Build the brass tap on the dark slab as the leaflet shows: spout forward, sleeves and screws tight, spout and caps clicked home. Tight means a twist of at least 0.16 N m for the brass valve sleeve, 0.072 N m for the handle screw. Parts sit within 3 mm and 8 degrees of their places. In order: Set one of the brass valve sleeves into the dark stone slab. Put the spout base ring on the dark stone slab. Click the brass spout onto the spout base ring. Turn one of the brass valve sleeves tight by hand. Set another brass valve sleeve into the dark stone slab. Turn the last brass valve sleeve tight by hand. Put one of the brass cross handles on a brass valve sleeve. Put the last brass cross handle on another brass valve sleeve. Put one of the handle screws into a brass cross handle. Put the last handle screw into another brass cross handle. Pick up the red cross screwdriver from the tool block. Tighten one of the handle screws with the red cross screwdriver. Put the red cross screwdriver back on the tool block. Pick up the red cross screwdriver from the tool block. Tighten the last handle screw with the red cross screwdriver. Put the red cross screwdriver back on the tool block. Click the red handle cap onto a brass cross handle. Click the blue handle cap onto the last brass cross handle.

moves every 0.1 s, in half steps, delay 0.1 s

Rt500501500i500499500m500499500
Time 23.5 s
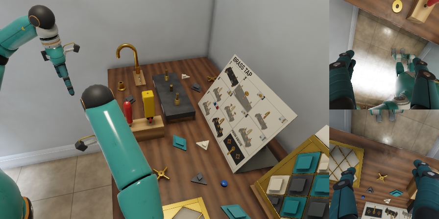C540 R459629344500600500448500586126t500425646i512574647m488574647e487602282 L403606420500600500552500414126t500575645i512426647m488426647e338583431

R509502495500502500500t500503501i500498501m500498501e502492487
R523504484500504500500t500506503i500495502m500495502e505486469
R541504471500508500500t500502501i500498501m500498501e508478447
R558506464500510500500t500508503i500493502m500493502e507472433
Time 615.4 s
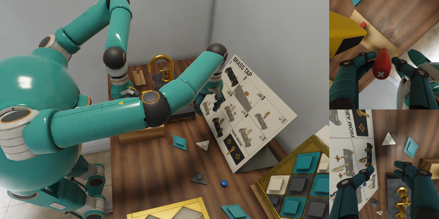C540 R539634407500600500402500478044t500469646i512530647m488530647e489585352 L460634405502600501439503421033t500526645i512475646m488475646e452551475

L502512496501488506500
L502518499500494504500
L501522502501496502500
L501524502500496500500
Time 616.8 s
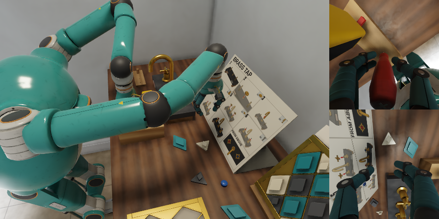C540 R539634407500600500402500478044t500469646i512530647m488530647e489585352 L460642405498600502446501416033t500526645i512475646m488475646e455556473

L497504499
hold
L500502500
hold
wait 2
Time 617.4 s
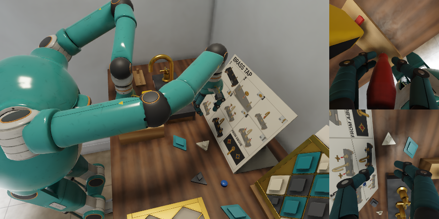C540 R539634407500600500402500478044t500469646i512530647m488530647e489585352 L460642405498600502446501416033t500526645i512475646m488475646e456556473

hold
L501502497
L501504497
L502504499
L501504502
hold
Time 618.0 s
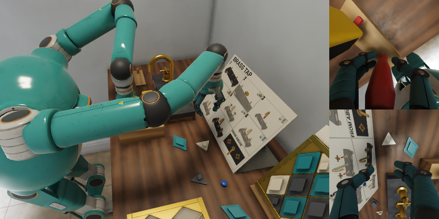C540 R539634407500600500402500478044t500469646i512530647m488530647e489585352 L460643405498600502446501416033t500526645i512475646m488475646e456557473

L500502500
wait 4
L500502500
L500504500
L500504500
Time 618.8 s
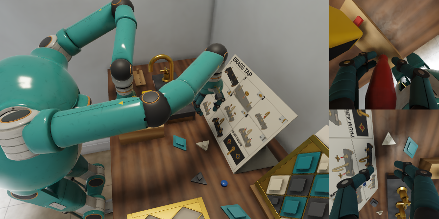C540 R539634407500600500402500478044t500469646i512530647m488530647e489585352 L460644405498600502446501416033t500526645i512475646m488475646e456557473

hold
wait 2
L501502502
L501504502
L503506501
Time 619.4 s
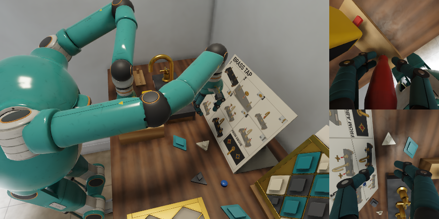C540 R539634407500600500402500478044t500469646i512530647m488530647e489585352 L460644405499600502446501416033t500526645i512475646m488475646e456558473

L502508499
hold
L501508502501498502500
hold
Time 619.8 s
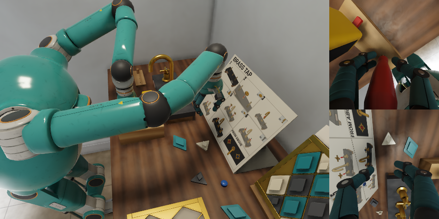C540 R538634407500600500402500478044t500469646i512530647m488530647e489585352 L461645405498600502447501416033t500526645i512475646m488475646e456558473

hold
L500508500t500497500i500504500m500503500
Lt500496500m500504500
Li500504500m500504500
Lt500496500i500504500m500504500
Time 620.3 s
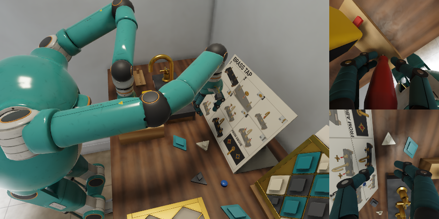C540 R538634407500600500402500478044t500469646i512530647m488530647e489585352 L461645405498600502447501415025t500521645i512479646m488479646e456558472

Lt500496500i500504500m500504500
Li500504500m500504500
Lt500496500i500504500m500504500
Lt500496500i500504500m500499500
Li500504500m500499500
Lt500496500i500504500
Lt500501500i500504500
Lt500501500i500501500
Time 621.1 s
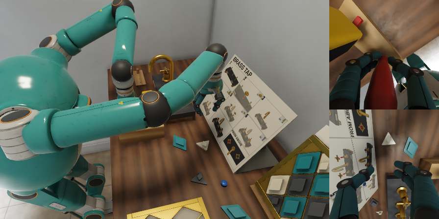C540 R538634407500600500402500478044t500469646i512530647m488530647e489585352 L461645405498600502447501415014t500515645i512487647m488482646e456558472

Lt500495498i500504499m500505499
Lt500488495i500508496m500509497
Lt500485494i500511495m500512496
Lt500490496i500508497m500508497
Lt500497499i500501500m500502499
Lt500502500i500497501m500499500
Lt500503500i500496501m500497500
Lt500504500i500495500m500496500
Lt500504500m500496500
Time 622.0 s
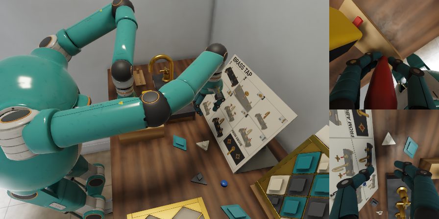C540 R538634407500600500402500478044t500469646i512530647m488530647e489585352 L461645405499600502447501415018t500517645i512485647m488479646e456558473

Li500496500m500499500
Lt500502500i500496500m500502500
Lt500502500m500502500
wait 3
L501506502
L501504502
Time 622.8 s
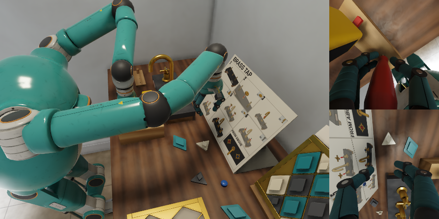C540 R538634407500600500402500478044t500469646i512530647m488530647e489585352 L461644405498600502447501415025t500521645i512480646m488479646e456558473

hold
L499502503
L498502504
L498502504e497492502
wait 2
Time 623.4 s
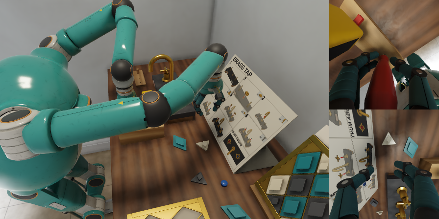C540 R539634407500600500402500478044t500469646i512530647m488530647e489585352 L460644405498600502447501415025t500521645i512480646m488479646e456557473

hold
L500504500
L498506501
L498508501
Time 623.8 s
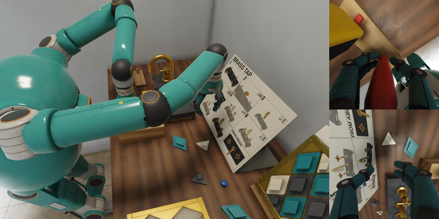C540 R539634407500600500402500478044t500469646i512530647m488530647e489585352 L460644405498600502447501415025t500521645i512480646m488479646e456557473

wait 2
Lt500496500i500504500m500504500
hold
Li500504500m500504500
Lt500496500i500504500m500504500
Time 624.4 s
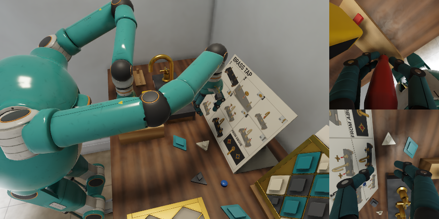C540 R539634407500600500402500478044t500469646i512530647m488530647e489585352 L460644405498600502447501415017t500517645i512484646m488483647e456557473

Li500504500m500499500
Lt500499500i500504500m500499500
Li500501500m500501500
Lt500495498i500504498m500506498
Lt500489496i500508497m500510497
Lt500485494i500511496m500512496
hold
L499500503i500510496
L499488503m500511496
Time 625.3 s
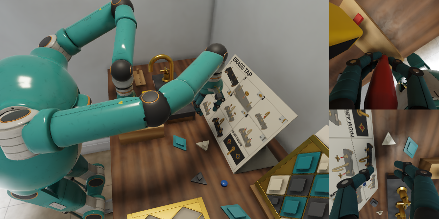C540 R539634407500600500402500478044t500469646i512530647m488530647e489585352 L460644405498600502447501415012t500515645i512487646m488484646e456557473

L499468503
L498448501
L500442500
L503444501
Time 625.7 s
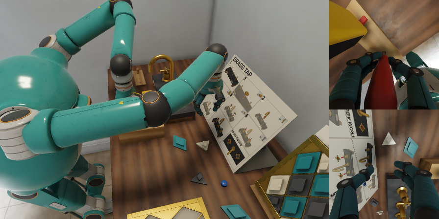C540 R539634407500600500402500478044t500469646i512530647m488530647e489585352 L460637406498600502447501415012t500515645i512487646m488484646e453553475

L501450502
L500458500
L499472498
L499488498
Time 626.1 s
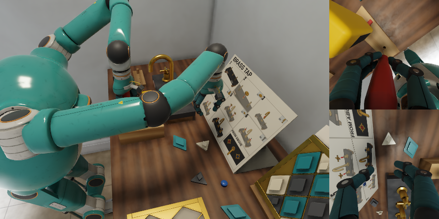C540 R539634408500600500402500478044t500469646i512530647m488530647e489585352 L460626406498600502447501415012t500515645i512487646m488484646e451549476

hold
hold
L500500500
L501490502500498500500e491490505
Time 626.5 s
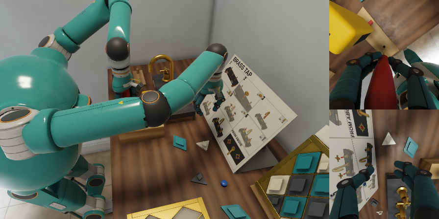C540 R539634407500600500402500478044t500469646i512530647m488530647e489585352 L460626406498600503447501415012t500515645i512487646m488484646e451549476

L501472506497494499500
L498456508496488498500
L494446510496482498500
L489450516499474498500
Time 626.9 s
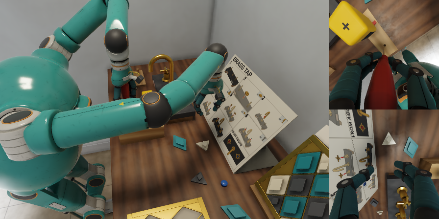C540 R539634408500600500402500478044t500469646i512530647m488530647e489585352 L459617407499600500454500411012t500515645i512487646m488484646e446545479

L488458523500468500500
L488466530500464500500e467474527
L488472539501464502500
L490478546501464502500
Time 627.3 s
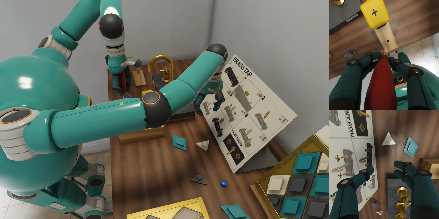C540 R539633407500600500402500478044t500469646i512530647m488530647e489585352 L457609414499600500479500402012t500515645i512487646m488484646e439539486

L492486549500464500500
L492486549500464500500
L490488550501462502500
L489490553503462501500e458494539
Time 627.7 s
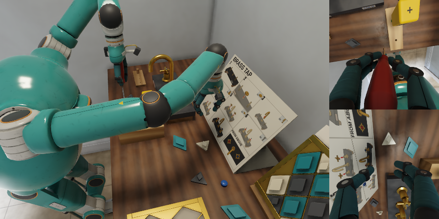C540 R539634407500600500402500478044t500469646i512530647m488530647e489585352 L455606424499600499507499400012t500515645i512487646m488484646e432539495

L488492554502464499500
L487494556500464500500
L488496558500464500500
L492496561501464502500e466522548
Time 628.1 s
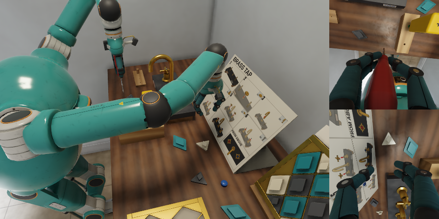C540 R539634407500600500402500478044t500469646i512530647m488530647e489585352 L452605437500600499534499406012t500515645i512487646m488484646e422540505

L495496559501464502500
L499498557503462501500
L499500557503464501500
L501498557502464499500
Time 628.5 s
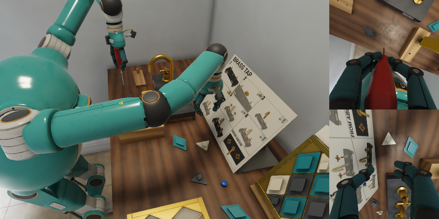C540 R539634407500600500402500478044t500469646i512530647m488530647e489585352 L451604450499600500559501419012t500515645i512487646m488484646e414545514

L505498555500464500500
L509498555500464500500
L516498558500464500500
L518500562503464501500
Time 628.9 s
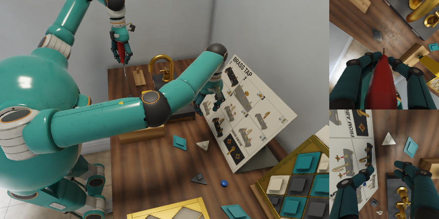C540 R539634407500600500402500478044t500469646i512530647m488530647e489585352 L453604462499600499579500438012t500515645i512487646m488484646e406549520

L519500561503464501500
L523498558502462499500
L525498557500462500500
L529500553500464500500
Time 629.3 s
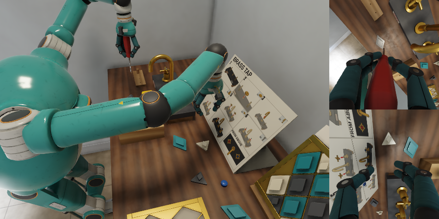C540 R539634407500600500402500478044t500469646i512530647m488530647e489585352 L458604475499600500593501463012t500515645i512487646m488484646e402553524

L537502548502464499500e500500500
L545502541502464499500
L548502534502464499500
L549504532502464499500
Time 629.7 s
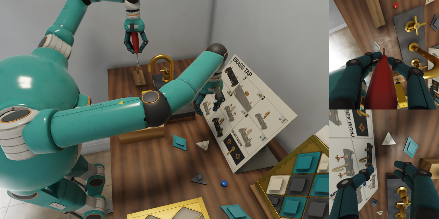C540 R539634407500600500402500478044t500469646i512530647m488530647e489585352 L467604485499600500599501490012t500515645i512487646m488484646e404553523

L552504530500464500500
L557504529500462500500
L560504527502462499500
L560506527502464499500e539492479
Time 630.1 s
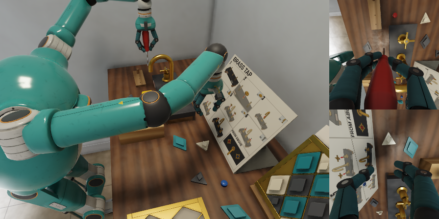C540 R539634407500600500402500478044t500469646i512530647m488530647e489585352 L479605491499600500598501518012t500515645i512487646m488484646e412553521

L560510527502464499500
L559512525502466499500
L557514522500468500500
L551516516500474500500
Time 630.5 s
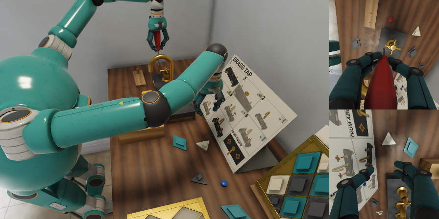C540 R539634407500600500402500478044t500469646i512530647m488530647e489585352 L492608497498600500590502543012t500515645i512487646m488484646e421553516

L541522511502480499500
L526518505501488497500
L511508503501494497500
hold
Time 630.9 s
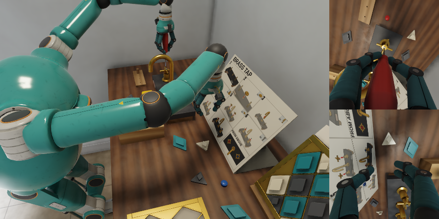C540 R539634407500600500402500478044t500469646i512530647m488530647e489585352 L499611498499600500585501552012t500515645i512487646m488484646e426554514

hold
hold
L502502499
L501504497
L499504498
